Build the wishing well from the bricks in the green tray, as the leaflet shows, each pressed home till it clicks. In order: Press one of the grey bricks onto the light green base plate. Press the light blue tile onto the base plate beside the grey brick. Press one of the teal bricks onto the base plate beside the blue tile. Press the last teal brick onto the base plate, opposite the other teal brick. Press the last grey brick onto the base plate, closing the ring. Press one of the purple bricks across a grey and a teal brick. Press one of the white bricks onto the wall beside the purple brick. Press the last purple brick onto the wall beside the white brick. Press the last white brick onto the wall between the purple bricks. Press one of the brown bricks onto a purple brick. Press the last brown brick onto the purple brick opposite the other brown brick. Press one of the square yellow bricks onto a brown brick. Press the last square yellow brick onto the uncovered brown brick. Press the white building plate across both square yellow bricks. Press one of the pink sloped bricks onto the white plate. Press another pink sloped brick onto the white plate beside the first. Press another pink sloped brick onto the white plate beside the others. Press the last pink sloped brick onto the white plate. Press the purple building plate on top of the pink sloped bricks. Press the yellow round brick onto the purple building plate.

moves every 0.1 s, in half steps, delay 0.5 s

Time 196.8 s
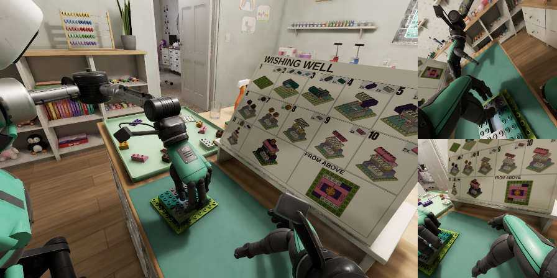C528 R529581303451572550571500570096t515488623i521606624m504606625r487607622l472604602e492532191 L492584324500600500432500573019t515471624i524436625m506436625r490460566l479461560e411538395

Lt500496500i500505500m500504500
Lt500496500i500505500m500504500
Lt500496500i500505500m500505500
L500500500t500496500m500505500
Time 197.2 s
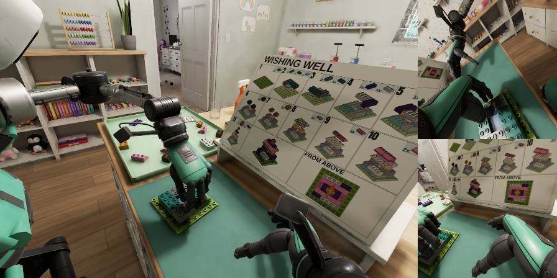C528 R529581303451572550571500570096t515488623i521606624m504606625r487607622l472604602e492532191 L492584324500600500432500573010t515467624i524441625m506441625r490460566l479461560e411538395

L500506500t500496500
L500512500t500496500
L500514500t500496499i499503499m500502499r500500499l500500499
L500514500t501491497i498505498m500504498r500500497l500500498
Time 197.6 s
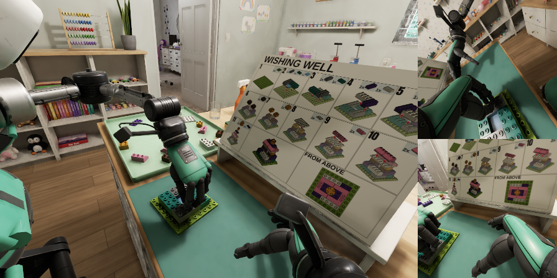C528 R529581303451572549571500570096t515488623i521606624m504606625r487607622l472604602e492532191 L492584324500600500432500573000t515462624i524447626m506446625r490460566l479461560e411538395

L498520501t501486494i498507497m500507496l501500497
L500522503r500500497l501499497
L498522504r500500497
L497524505m499505498r500500497l501500498
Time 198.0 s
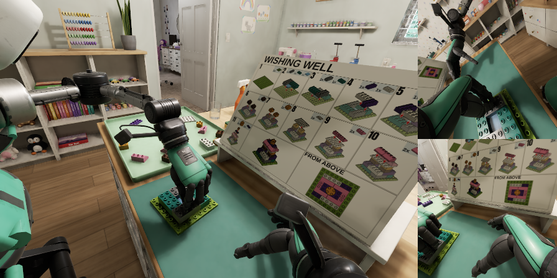C528 R529581303451572550571500570096t515488623i521606624m504606625r487607622l472604602e492532191 L492585324500600500432500573000t515459625i524449625m506449625r490460566l479461560e411538395

L497526505r500500497l500500498
L495528507r500500497l500500498
L495530507l500500498
Lr500499497l500499498
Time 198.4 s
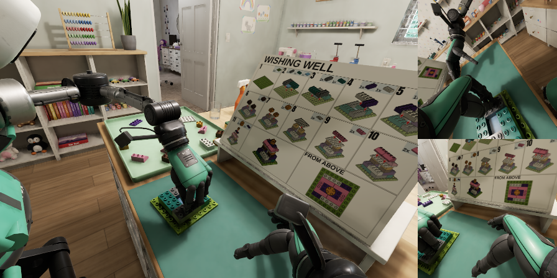C528 R528581302451572550571500570096t515488623i521606624m504606625r487607622l472604602e492532191 L492586323501600499432502573000t515457624i524451625m507451624r490460562l479460556e411539394

Ll500499498
hold
Lr500499499l500499499
hold
Lr500499499l500499499
Lr500499499
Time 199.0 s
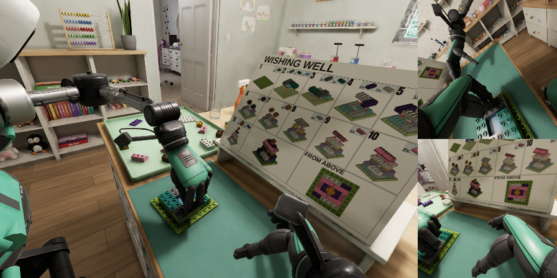C528 R528581302451572550571500570096t515488623i521606624m504606625r487607622l472604602e492532191 L492586323502600499432502573000t515458624i523451624m506452624r490459557l479459552e411540395

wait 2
L498508504501500502500
L495514507502500503500
L497508505
L495502507502500503500
L495498507
L495496507
L495496504
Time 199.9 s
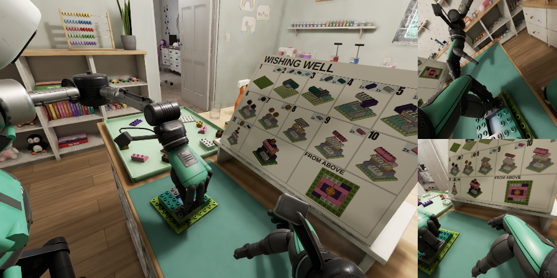C528 R529582303451572549571500570096t515488623i521606624m504606625r487607622l472604602e492532191 L492586323502600499432502573000t515457623i524451625m506451624r490457556l478458551e411540395

L495498504
hold
hold
hold
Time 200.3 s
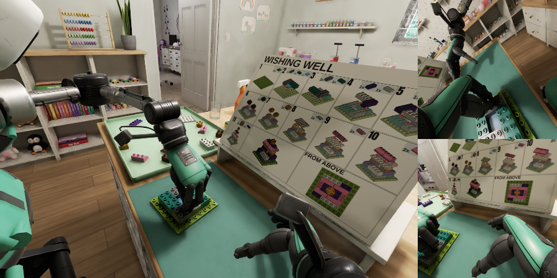C528 R529581303451572550571500570096t515488623i521606624m504606625r487607622l472604602e492532191 L491586324500600500432501573000t515457623i524450625m506451625r490457556l478458551e410539395

L500504500
L500510500
L500514500
L498518501
L500524500
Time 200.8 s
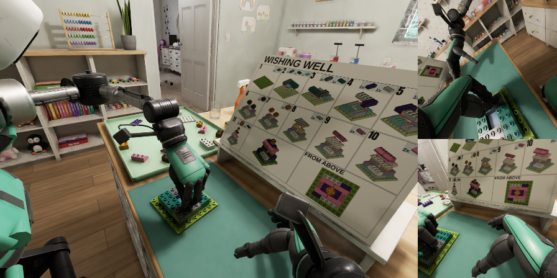C528 R529581303451572550571500570096t515488623i521606624m504606625r487607622l472604602e492532191 L491586325500600500432500573000t515457623i524450625m506451625r490457556l478458551e409539395

L500526500
L500524500
L500526500
L502528499i498507498
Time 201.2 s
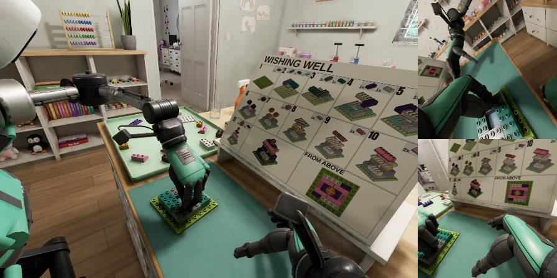C528 R528581303451572550571500570096t515488623i521606624m504606625r487607622l472604602e492532191 L491586325501600500432501573000t515457623i524450625m506451624r490457556l478458551e409540395

hold
L502530499i498506498
hold
hold
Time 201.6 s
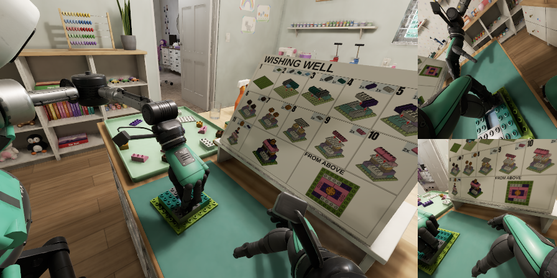C528 R528581303451572550571500570096t515488623i521606624m504606625r487607622l472604602e492532191 L490587325501600500432501573000t515457623i524450625m506451625r490457556l478458551e409540395

hold
L503508500
L503512500
L502508499
L499502498
L500494500
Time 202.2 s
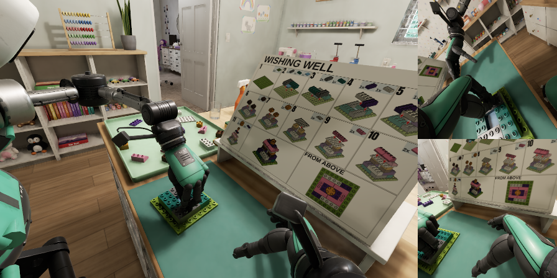C528 R528581303451572549571500570096t515488623i521606624m504606625r487607622l472604602e492532191 L490587325501600500431501573000t515457623i524451625m506451625r490457556l478458551e409540395

L502488499
L500490500m500505497
Li498506497
hold
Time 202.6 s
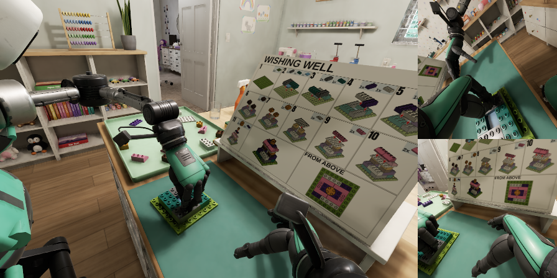C528 R528581303451572550571500570096t515488623i521606624m504606625r487607622l472604602e492532191 L491587325500600500432500573000t515457623i524451625m506451625r490457556l478458551e409540395

L500500500
L500498500t501489496i498505498
L500492503t501497499i500498500m500497500r500501502l500501501
L498486507t500513501i502485501m500485501r500502506l501502505
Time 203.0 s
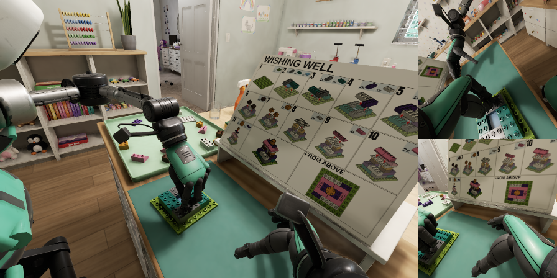C528 R529581303451572550571500570096t515488623i521606624m504606625r487607622l472604602e492532191 L491585325500600500432500573000t515457623i524451625m506451624r490457556l478458551e410540395

L496480518t500525501i502477500m501475501l500501506
L493478533500502500500t499525501i500479500m500479500l500502507
L488486560500506500500i499485499m499486500r500500502l500501504
L483496582500508500500m499494500r500500502l501501503e453506521
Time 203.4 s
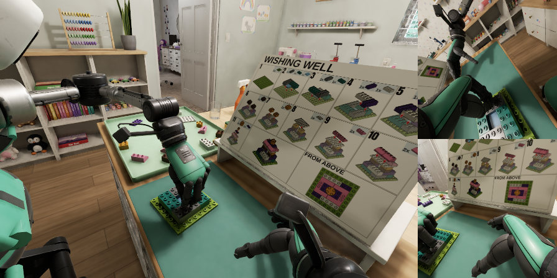C528 R529581303451572550571500570096t515488623i521606624m504606625r487607622l472604602e492532191 L491584325500600500432500573000t515457623i524450625m507450624r490458556l478458551e409539395

L480502592501508502500t500502500i499497500r500500502e449506519
L481500593501508502500r500500502l500500501e454508516
L483500592498508501500r500500502e457508513
L480502592498508501500r500500502
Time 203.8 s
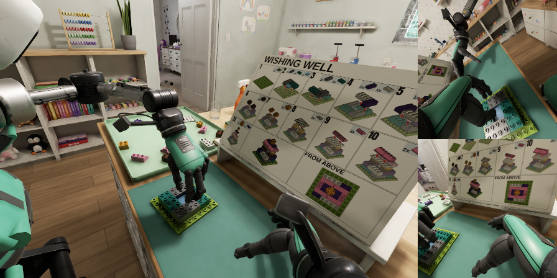C528 R529581303451572550571500570096t515488623i521606624m504606625r487607622l472604602e492532191 L489580332501600500433501574039t515481624i524426625m507426625r490459562l478461558e405539398

L480498592500508500500
L482498590501508502500
L482500590501508502500
L480502592501508502500
